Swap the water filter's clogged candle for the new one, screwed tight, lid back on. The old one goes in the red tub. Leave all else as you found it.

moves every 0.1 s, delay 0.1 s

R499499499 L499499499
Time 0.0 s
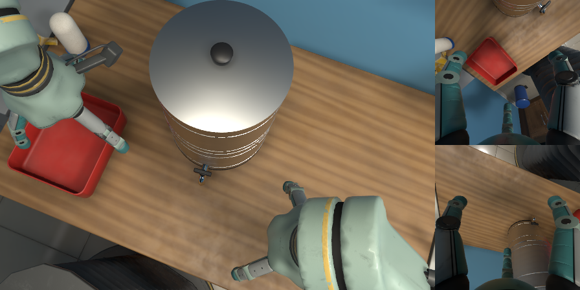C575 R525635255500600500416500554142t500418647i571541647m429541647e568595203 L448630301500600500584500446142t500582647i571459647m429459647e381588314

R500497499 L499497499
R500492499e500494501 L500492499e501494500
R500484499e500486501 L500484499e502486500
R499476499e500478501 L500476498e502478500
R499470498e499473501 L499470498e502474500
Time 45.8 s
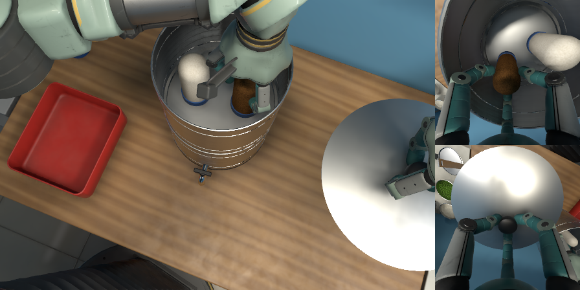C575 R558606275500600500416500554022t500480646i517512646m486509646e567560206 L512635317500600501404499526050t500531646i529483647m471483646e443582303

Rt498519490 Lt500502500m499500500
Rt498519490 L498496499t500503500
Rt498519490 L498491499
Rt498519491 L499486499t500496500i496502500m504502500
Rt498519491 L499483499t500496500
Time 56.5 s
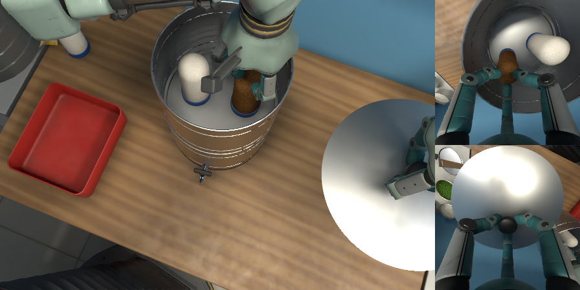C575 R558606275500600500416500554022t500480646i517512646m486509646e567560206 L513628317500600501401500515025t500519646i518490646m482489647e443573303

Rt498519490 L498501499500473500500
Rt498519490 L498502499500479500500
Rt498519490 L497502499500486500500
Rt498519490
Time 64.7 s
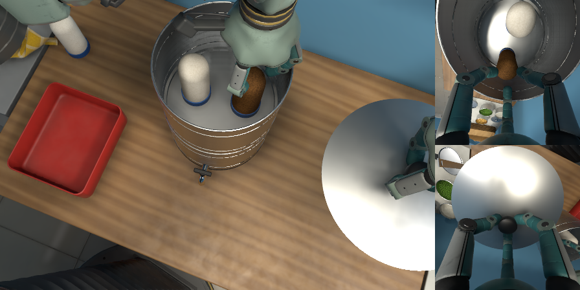C575 R558606275500600500416500554022t500480646i517512646m486509646e567560206 L513624317500600500458500591038t500527647i523486647m477487646e443567303

Rt498519490 L498499499500556500500
Rt498519490 L499499499500556500500
Rt498519490 L498499499500556500500
Rt498519490 L498499499500556500500
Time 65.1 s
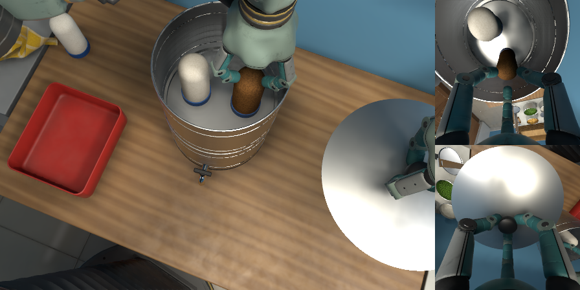C575 R558606275500600500416500554022t500480646i517512646m486509646e567560206 L513624317500600500526500597038t500527647i523486647m476487646e443565303

Rt498519490 L498498499500556500500
Rt498519490 L498498499500556499500
Rt498519490 L498498498500556499500
Rt498519490 L497499499500556500500
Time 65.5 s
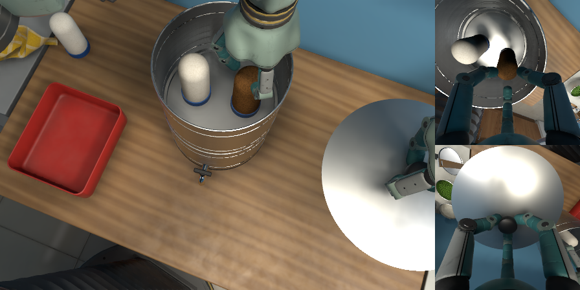C575 R558606275500600500416500554022t500480646i517512646m486509646e567560206 L513624318500600500582500558038t500527647i523486647m476487646e443563302

Rt498519490 L497499499500556500500
Rt498519490 L498498499500556500500
Rt498519490 L498498499500556500500
Rt498519490 L498498499500555500500
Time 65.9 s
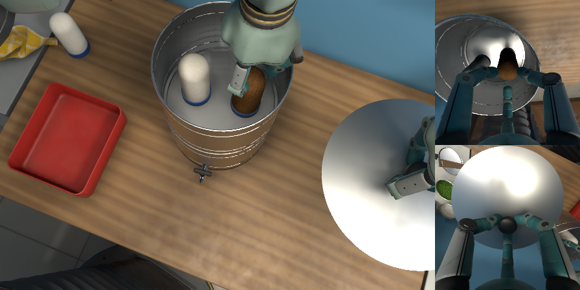C575 R558606275500600500416500554022t500480646i517512646m486509646e567560206 L513624318500600500600500492038t500527647i523486647m476487646e443561302

Rt498519490 L498499499500555500500
Rt498519490 L498499499500556500500
Rt498519490 L498498499500556500500e504504498
Rt498519490 L497498499500556500500
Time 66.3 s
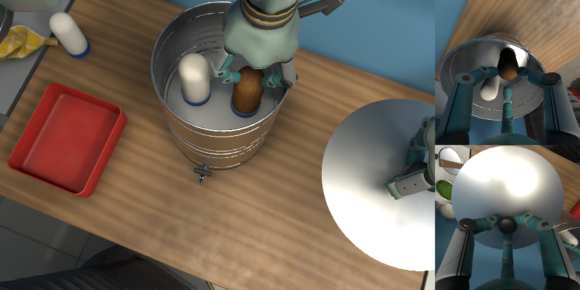C575 R558606275500600500416500554022t500480646i517512646m486509646e567560206 L513624317499600500572500430038t500527647i523486647m476487646e444560301

Rt498519490 L497499499499556500500
Rt498519490 L497500499499553500500
Rt498519490m526489484 L498499499500548499500
Rt498519490 L498498498500539499500
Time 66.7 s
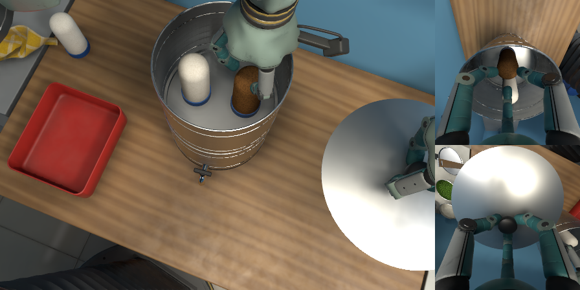C575 R558606275500600500416500554022t500480646i517512646m486509646e567560206 L513624317499600500512500401038t500527647i523486647m476487646e444560301

Rt498519490 L498498498500530500500
Rt498519490 L497501499500523500500
Rt498519490 L497505499500520500500
Rt498519490 L497509500500515500500
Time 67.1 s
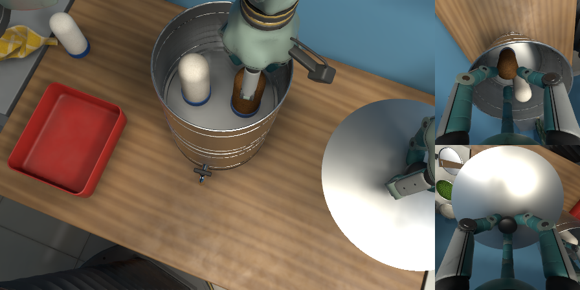C575 R558606275500600500416500554022t500480646i517512646m486509646e567560206 L513625317500600500475500403038t500527647i523486647m476487646e444559301

Rt498519490 L498510499
Rt498519490 L498508499
Rt498519490
Rt498519490
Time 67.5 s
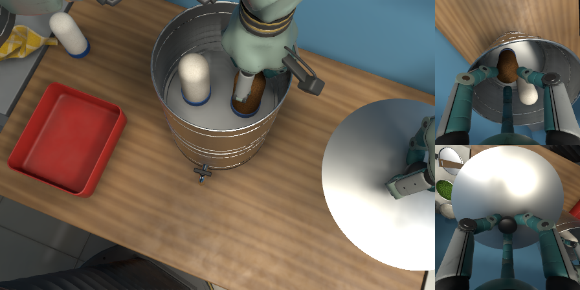C575 R558606275500600500416500554022t500480646i517512646m486509646e567560206 L513628317499600500465500406038t500527647i523486647m476487646e444561301

Rt498519490 Lt500498500i499500500
Rt498519490 Lt500494500i496503500m504502501
Rt498519490
Rt498519490 Lt500494500i496503500m504502500
Rt498519490 Lt500499500i496502500m505503500
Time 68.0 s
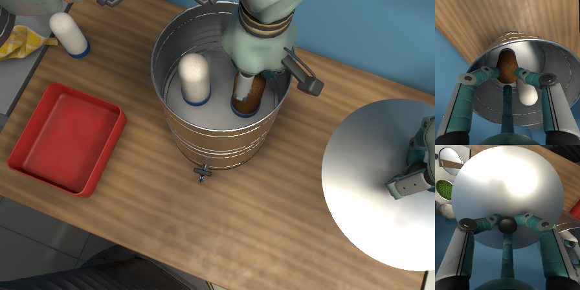C575 R558606275500600500416500554022t500480646i517512646m486509646e567560206 L513628317499600500465500406030t500522647i520488647m480488647e444561301

Rt498519490 Lt500500499i499500500m505503500
Rt498519490 Lm505503500
Rt498519490 Lt500495498i495503498m503502498
Rt498519490 Lt500491497i491505496m507504496
Rt498519490
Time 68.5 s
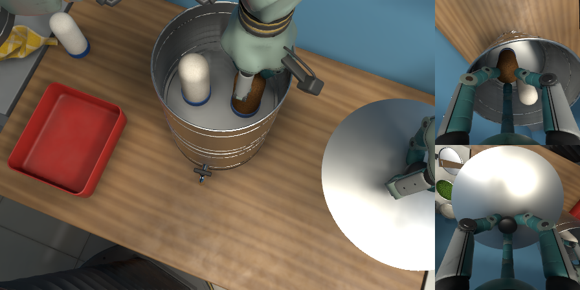C575 R558606275500600500416500554022t500480646i517512646m486509646e567560206 L513628317499600500465500406027t500522647i520489647m482490647e444561301

Rt498519490 Lt500493498
Rt498519490
Rt498519490 L498500499
Rt498519490 L498500499500497500500
Rt498519490 L498501499500493500500
Rt498519490 L498501499500485500500
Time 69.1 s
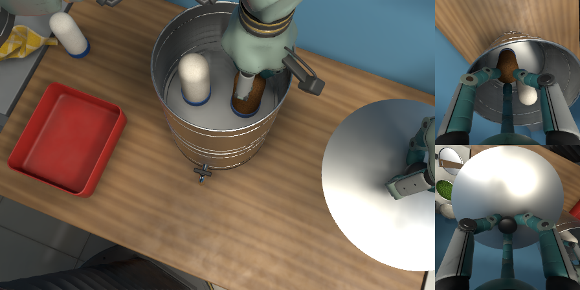C575 R558606275500600500416500554022t500480646i517512646m486509646e567560206 L513628317499600500467500406024t500519646i518489646m483490646e444561301

Rt498519490 L498501499500477500500
Rt498519490 L498501499500470500500
Rt498519490 L498501499500464500500
Rt498519490 L498501499500461500500
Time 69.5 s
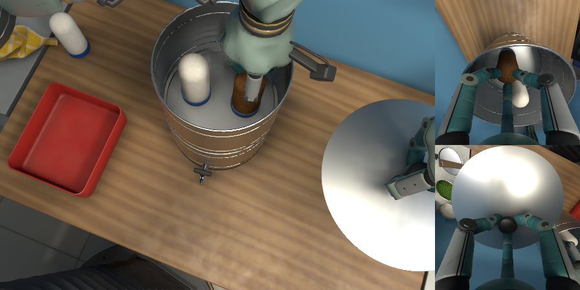C575 R558606275500600500416500554022t500480646i517512646m486509646e567560206 L513628317499600500495500400024t500519646i519489646m483490646e444561301

Rt498519490i472485480 L498501499500459499500
Rt498519490 L498501500500459499500
Rt498519490 L498501500500459500500
Rt498519490 L498501500500459500500
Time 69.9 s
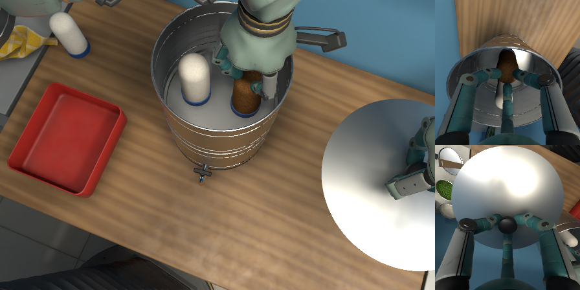C575 R558606275500600500416500554022t500480646i517512646m486509646e567560206 L513628317500600499548500412024t500519646i518490646m483490646e444562302

Rt498519490 L498501499500459500500
Rt498519490 L498501500500458500500
Rt498519490 L498501500500458500500
Rt498519490 L498501500500458500500
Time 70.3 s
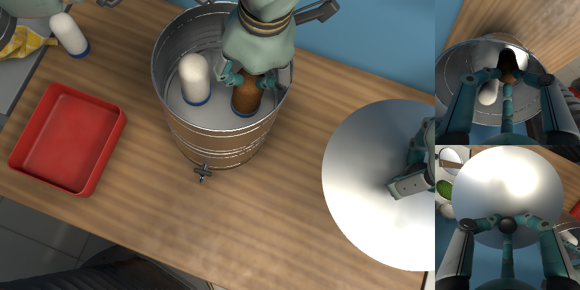C575 R558606275500600500416500554022t500480646i517512646m486509646e567560206 L513628317500600499581500442024t500519646i518490646m483490646e443562302

Rt498519490 L498501500501459500500
Rt498519490 L498501500501459500500
Rt498519490 L498502500500459500500
Rt498519490 L498501500500459500500
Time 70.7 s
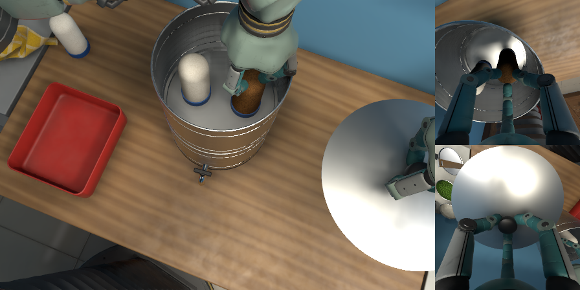C575 R558606275500600500416500554022t500480646i517512646m486509646e567560206 L513628317500600500599500488023t500518646i518490646m483490646e443563302

Rt498519490 L498501500500459500500
Rt498519490 L498502500500459500500
Rt498519490 L497501500500459500500
Rt498519490 L497501500500458500500
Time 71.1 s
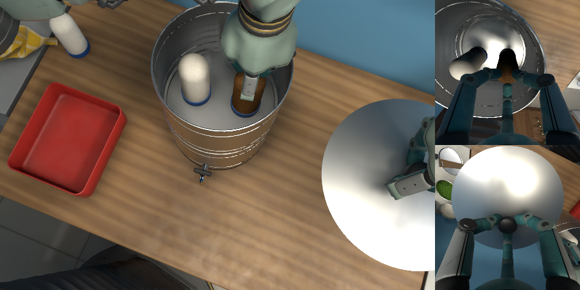C575 R558606275500600500416500554022t500480646i517512646m486509646e567560206 L513628317500600499593500537023t500518646i518490646m483490646e443564302

Rt498519490 L497501500500458500500
Rt498519490 L497501500500458500500
Rt498519490 L497501500500459500500
Rt498519490 L497501500500459500500
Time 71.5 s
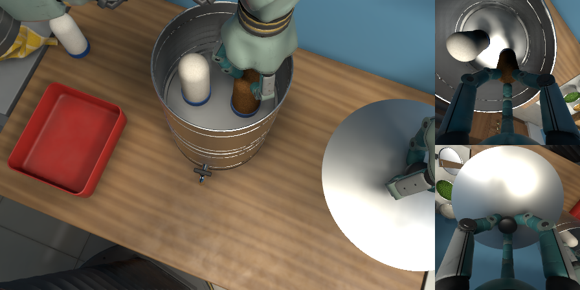C575 R558606275500600500416500554022t500480646i517512646m486509646e567560206 L513628317501600500563500578023t500518646i517490646m483490646e443565303

Rt498519490 L497502500500459500500
Rt498519490 L497501500500459500500
Rt498519490 L497501500500459500500
Rt498519490 L497501500500458501500
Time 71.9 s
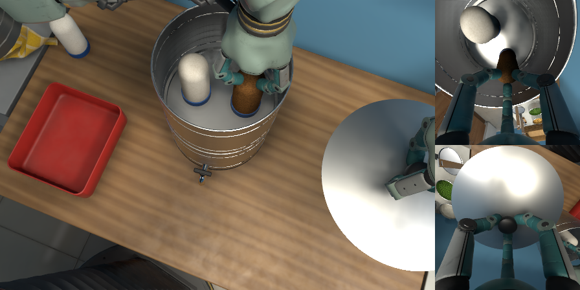C575 R558606275500600500416500554022t500480646i517512646m486509646e567560206 L513628317501600500518500598022t500517646i517490646m483490646e443566303

Rt498519490 L497502500500458500500
Rt498519490 L497502500500458500500
Rt498519490 L497501500500459500500
Rt498519490 L497501500500459500500
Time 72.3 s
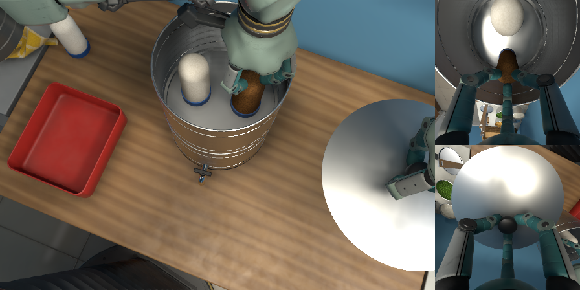C575 R558606275500600500416500554022t500480646i517512646m486509646e567560206 L513628317501600500468500595022t500517646i517490646m483490646e442567303

Rt498519490i472485481 L497501500500459500500
Rt498519490 L497501500500459500500
Rt498519490 L497502500500458500500
Rt498519490 L497501500500458500500
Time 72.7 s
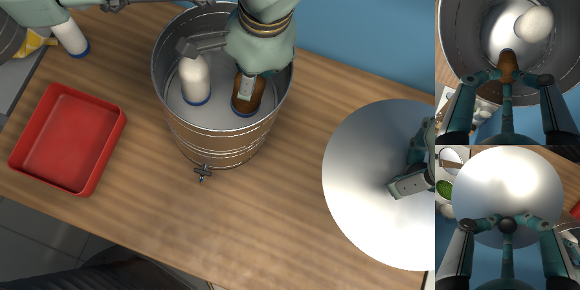C575 R558606275500600500416500554022t500480646i517512646m486509646e567560206 L513628317501600500427500568022t500517646i517490646m483490646e442568303

Rt498519490 L497501500500459500500
Rt498519490 L497502500500459500500
Rt498519490 L497501500500459500500
Rt498519490 L497501500500461500500
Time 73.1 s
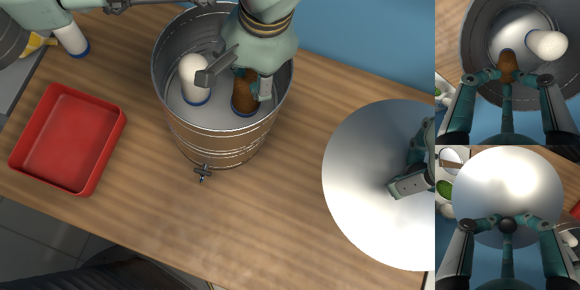C575 R558606275500600500416500554022t500480646i517512646m486509646e567560206 L513628317500600501403500524022t500517646i517490646m483490646e443569303

Rt498519490 L497501500500464500500
Rt498519490 L497502500500470500500
Rt498519490 L497501500500477500500
Rt498519490 L497501500500486500500
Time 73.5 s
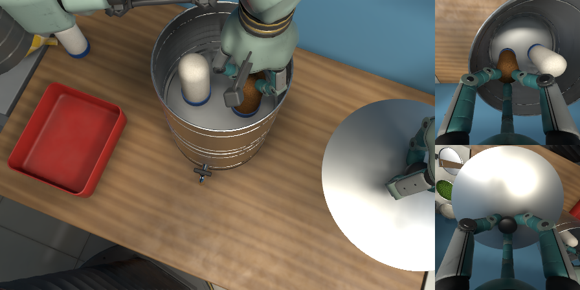C575 R558606275500600500416500554022t500480646i517512646m486509646e567560206 L513627317500600501402500480022t500517645i517490646m483490646e443571303

Rt498519490 L497501500500493500500
Rt498519490 L497501500500497500500
Rt498519490
Rt498519490
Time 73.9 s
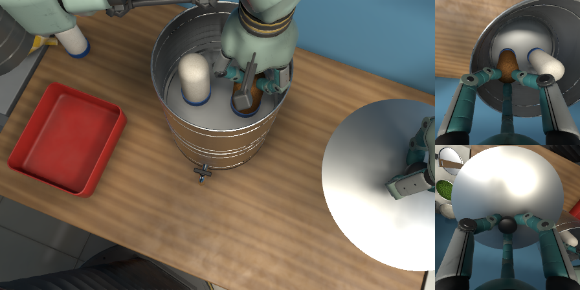C575 R558606275500600500416500554022t500480646i517512646m486509646e567560206 L513627317500600501403500474022t500517645i517490646m483490646e443571303

Rt498519490
Rt498519490 L497499499t500499499i495503498m505503498
Rt498519490 L498496499t500503500i499500499m500501499
Rt498519490 L498493499500503500500t500508501i504498500m496498500
Rt498519490 L498490499500509500500t500509502i506497501m494497501
Rt498519490 L497490499500514500500t500506501
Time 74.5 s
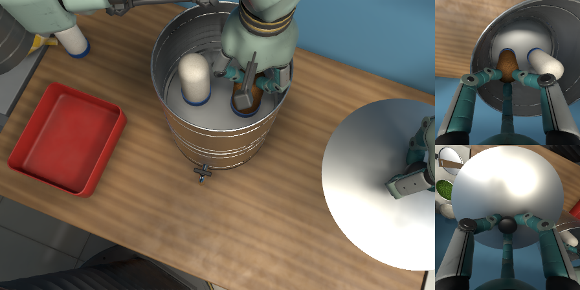C575 R558606276500600500416500554022t500480646i517512646m486509646e567560206 L513627317500600500403500474023t500520645i517490645m483491645e443570303

Rt498519490 L497493499500518500500
Rt498519490 L498496499500525500500
Rt498519490 L498498499500533500500
Rt498519490 L498499499500543500500
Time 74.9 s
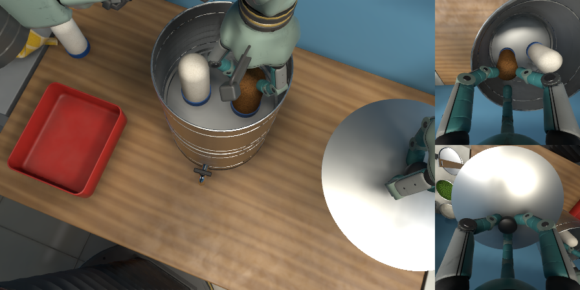C575 R558606275500600500416500554022t500480646i517512646m486509646e567560206 L513625317500600500400500496035t500525647i522487646m478488647e443568303

Rt498519490 L498499499500551500500
Rt498519490 L497499499500556500500
Rt498519490 L497498499500558500500
Rt498519490 L497498499500558500500
